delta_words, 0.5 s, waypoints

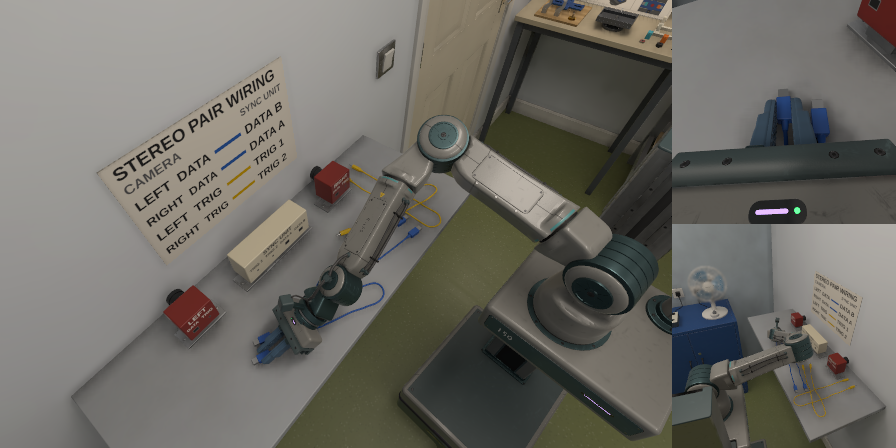R -180 806 273, -73 55 -42, -50 1 87, 15. Base. Camera 821, -3 80 61, 100 4 0

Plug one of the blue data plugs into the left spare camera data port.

R left 20 up 37 near 2 cw 13 close 15 B500500500
